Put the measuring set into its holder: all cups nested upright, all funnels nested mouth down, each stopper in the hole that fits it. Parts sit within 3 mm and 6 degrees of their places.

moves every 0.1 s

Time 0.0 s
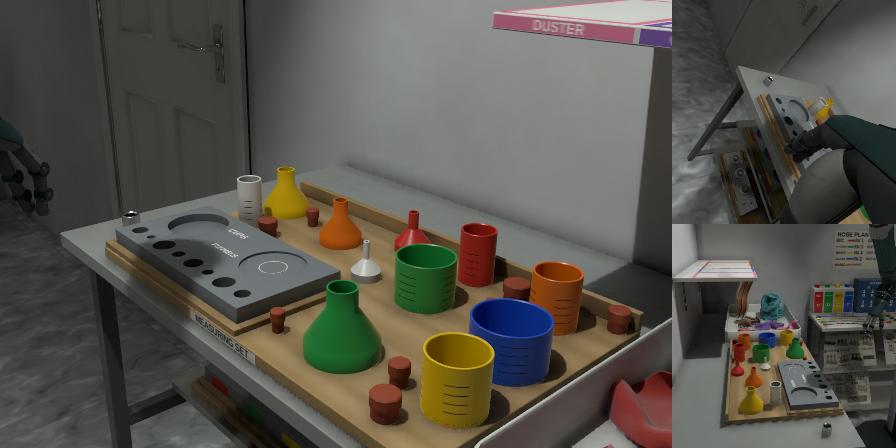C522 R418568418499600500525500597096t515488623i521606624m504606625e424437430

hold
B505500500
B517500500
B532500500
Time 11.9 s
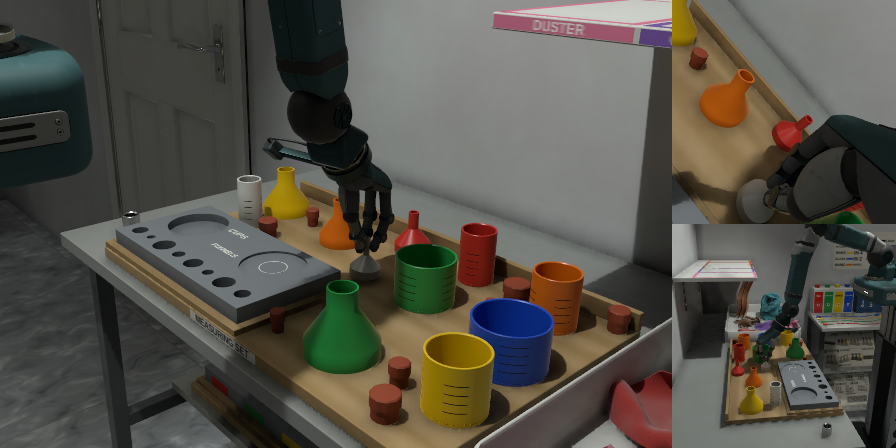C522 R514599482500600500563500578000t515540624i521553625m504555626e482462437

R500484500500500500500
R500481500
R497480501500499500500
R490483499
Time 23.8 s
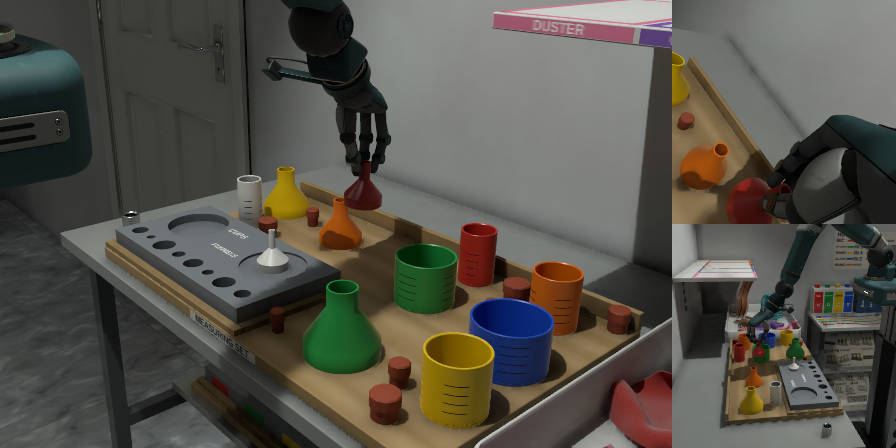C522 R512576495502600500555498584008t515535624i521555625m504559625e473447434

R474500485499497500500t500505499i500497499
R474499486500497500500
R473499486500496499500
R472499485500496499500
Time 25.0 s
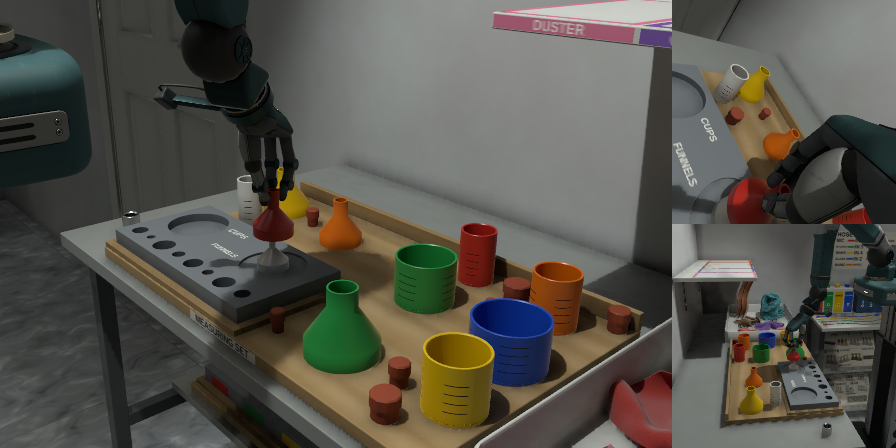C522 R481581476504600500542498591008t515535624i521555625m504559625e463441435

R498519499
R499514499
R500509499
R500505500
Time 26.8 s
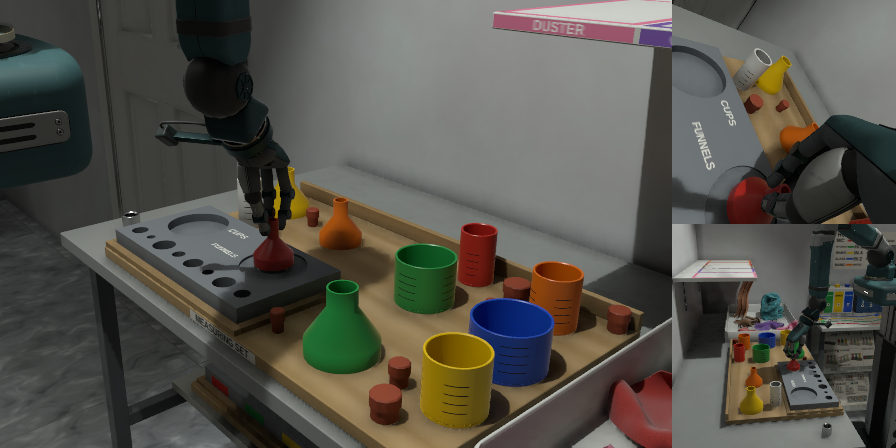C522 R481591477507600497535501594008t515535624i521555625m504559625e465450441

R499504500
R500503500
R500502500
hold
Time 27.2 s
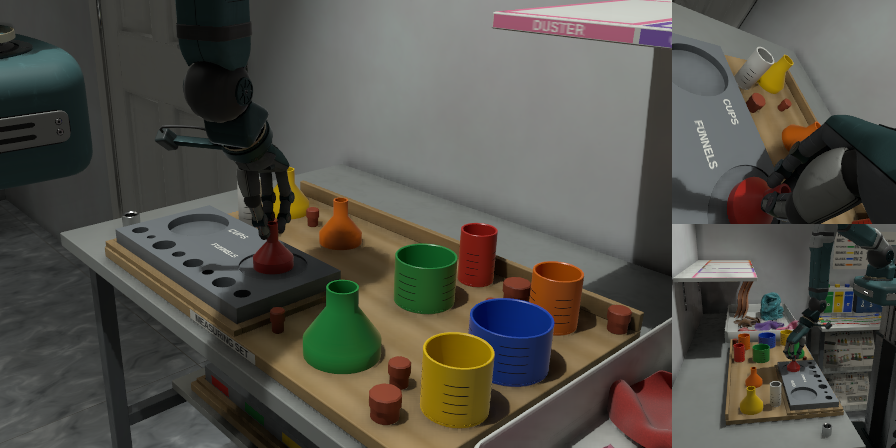C522 R481592477507600497535501594008t515535624i521555625m504559625e466451442

R500501500
hold
hold
hold
R500500499
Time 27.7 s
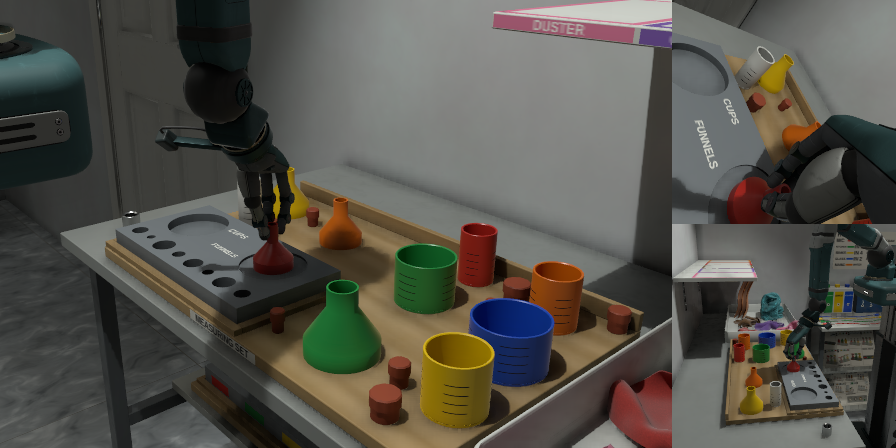C522 R481592477507600497535500593008t515535624i521555625m504559625e466451442

R500500498
hold
R499500499
hold
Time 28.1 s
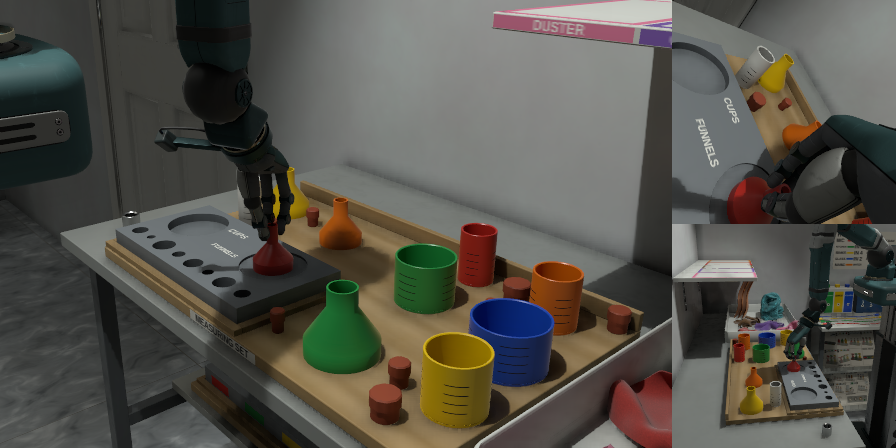C522 R481592476507600497536501593008t515535624i521555625m504559625e466451442

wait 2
Rt499503499i500499500m500498499
Rt500499500i500499500m500499500
Rt500498500i500502500m500502500
Rt500496500i500504500m500505500
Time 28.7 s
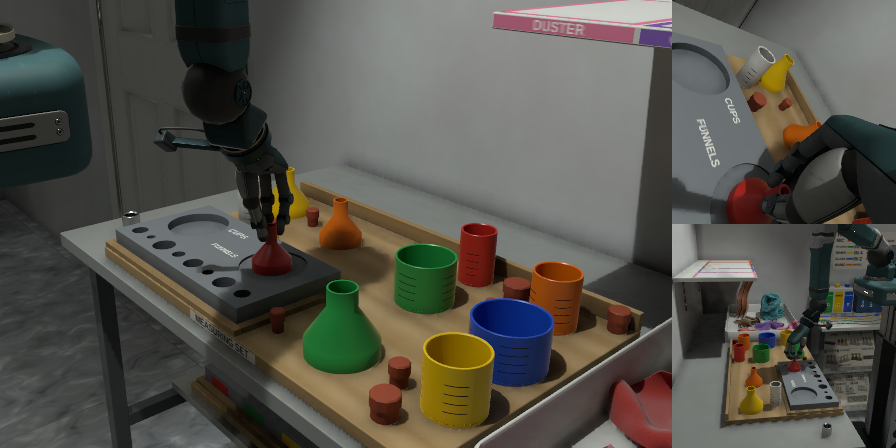C522 R481592476507600497535500593010t515533625i521555625m504560625e466451442

Rt500490500i500514500m500511500
Rt500486500i500518500m500514500
Rt500489500
Rm500505500
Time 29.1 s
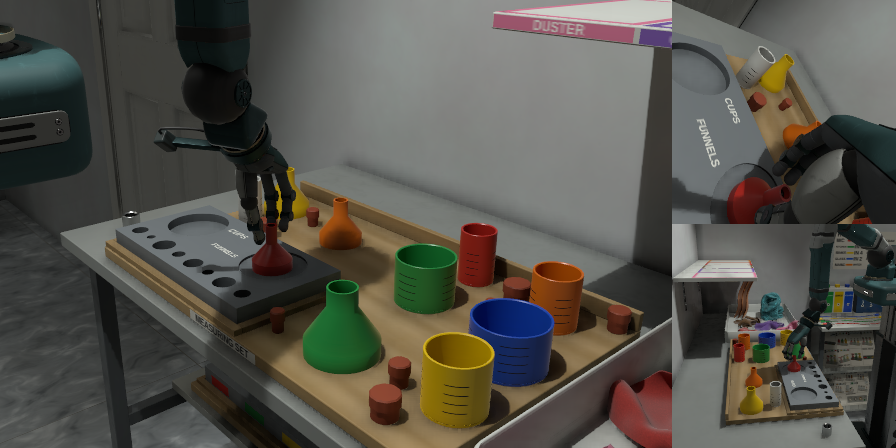C522 R481592476507600497535500593037t515521625i521572625m504573625e466451442

Rt500498500
hold
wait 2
R500498500
R500494500
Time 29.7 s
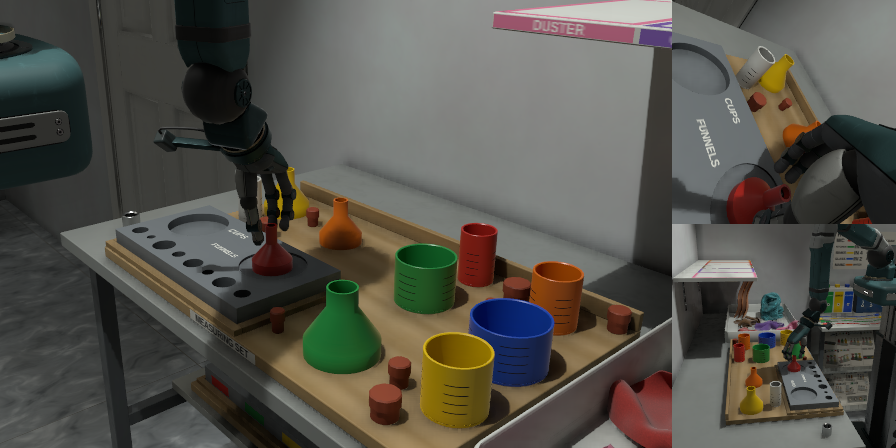C522 R481592476507600497535500593041t515519625i521575625m504575625e466451442

R500489500
R500486500
R500487499
R500490499
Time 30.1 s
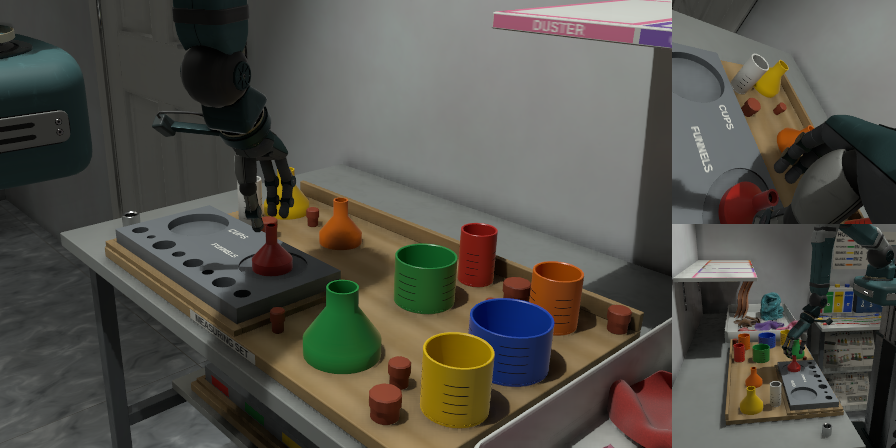C522 R481587476507600497535500593041t515519625i521575625m504575625e464446439

R500494500
R500497500
hold
R500500500
hold
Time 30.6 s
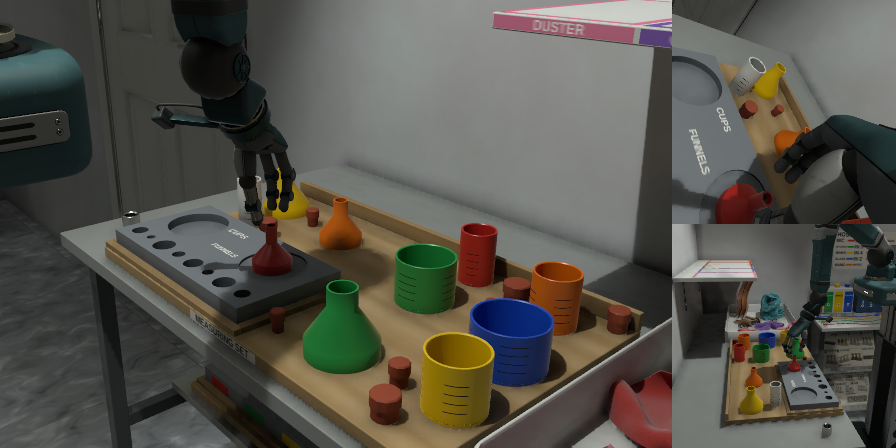C522 R481585476507600497535500593041t515519625i521575625m504575625e464445438

R501500502
R503500505
R506500510
R509500514500501500500
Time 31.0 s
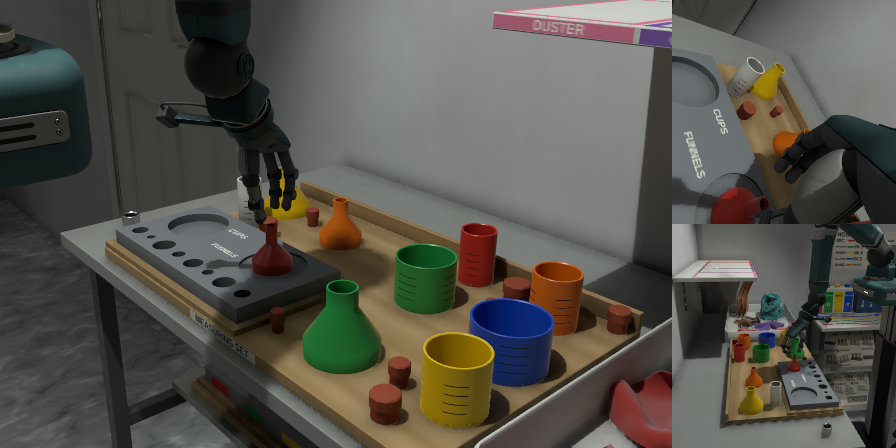C522 R482585479507600497535500593041t515519625i521575625m504575625e464445439

R511499517
R514499521501502501500
R516499523501503501500
R516499523501502501500
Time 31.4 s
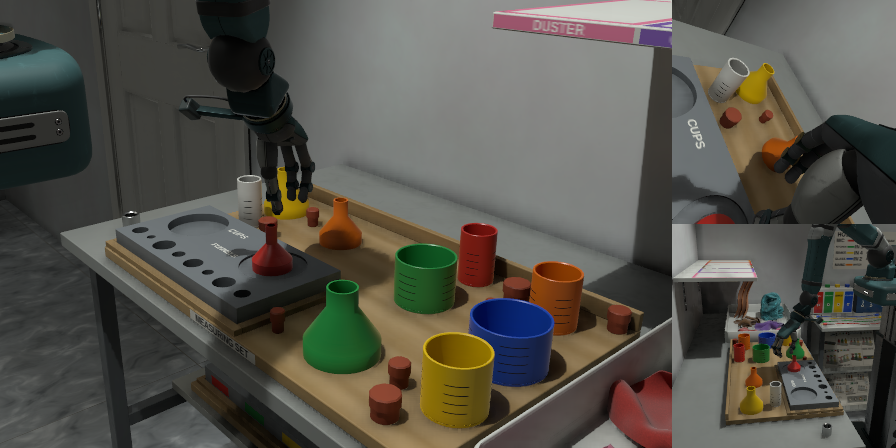C522 R487585486506600497538501593041t515519625i521575625m504575625e465447439

R516500524501502501500
R517501524501503501500
R517502523501503501500
R517501523501503501500
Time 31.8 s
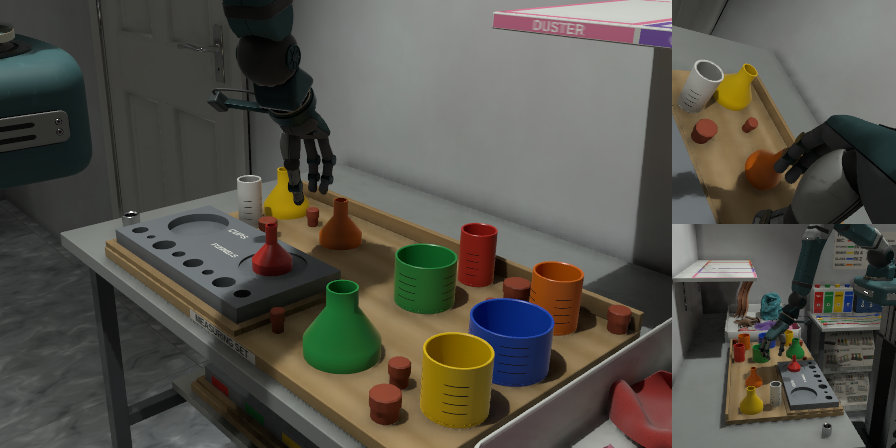C522 R494586498504600498542500591041t515519625i521575625m504575625e467451441

R517499523501503501500
R517498523501503501500
R516500523501503501500
R515503523501503501500
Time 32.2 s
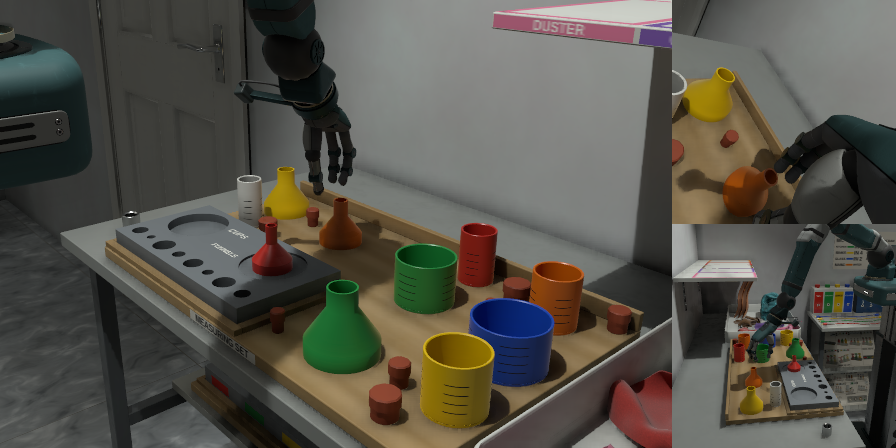C522 R500585507502600499545500589041t515519625i521575625m504575625e469456443

R512508519501502501500
R508515512
R504520506501501500500
R501520502
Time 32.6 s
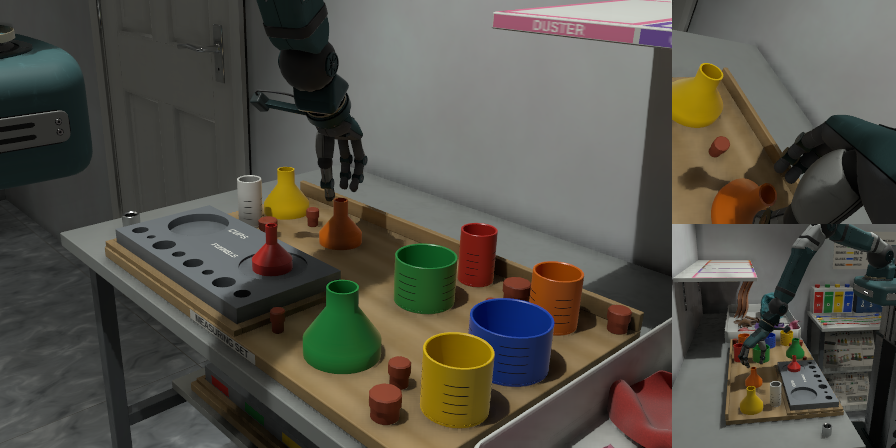C522 R505591515500600499548500588041t515519625i521575625m504575625e471464446

R500516501
R500512500
R500507500
R500503499
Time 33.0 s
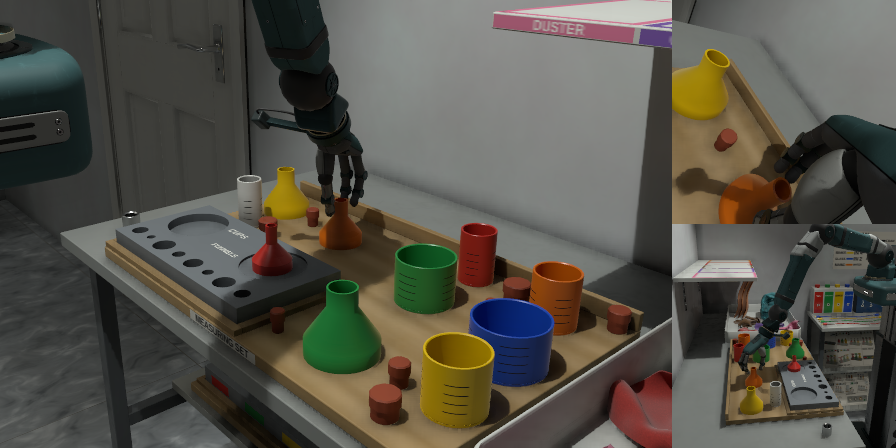C522 R505597515500600500548500588041t515519625i521575625m504575625e471469447

hold
hold
hold
R499500500t500506500i500495500m500495500
R498500501
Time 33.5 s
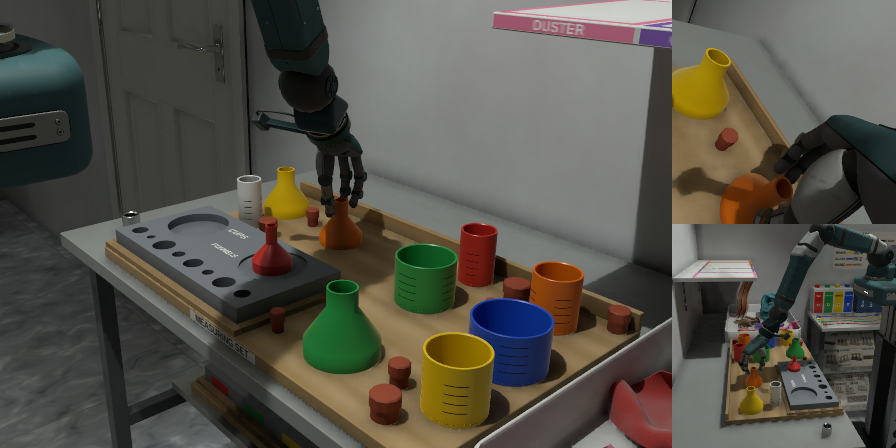C522 R505597515500600500548500588036t515521625i521572625m504572625e471469447

Rt500506500i500495500m500495500
Rt500505500i500495500m500495500
Rt500505500i500495500m500495500
Rt500505500i500495500m500495500
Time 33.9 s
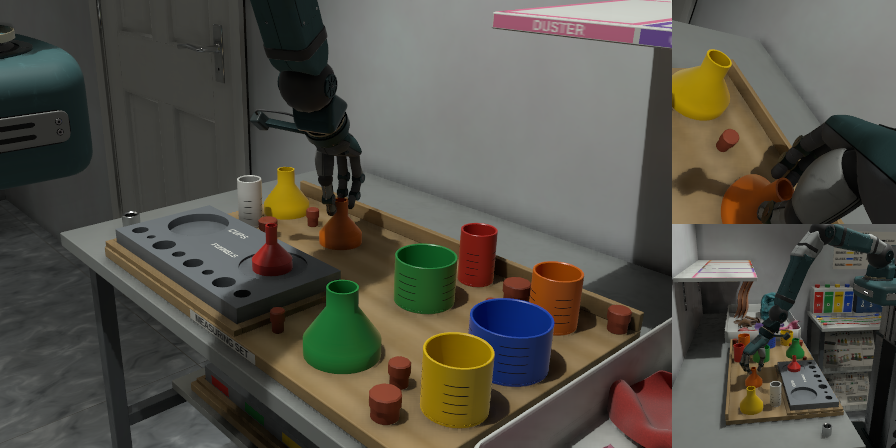C522 R504597515500600500548500588023t515528625i521566625m504566625e471469447

Rt500505500i500495500m500495500
Rt500505500i500495500m500495500
Rt500500499i500495500m500499500
Ri500495500
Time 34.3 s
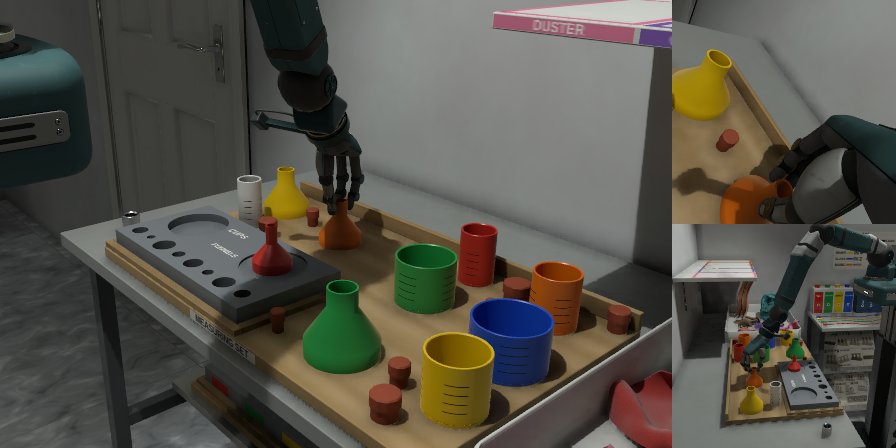C522 R504597515500600500548500588018t515529625i521561626m504563626e471469447

R500499500t500505499i500499499m501497499
R500496499t501511498i500498499m501496499
R500491499t501510498m500497499
R500486500i499497499m500496498
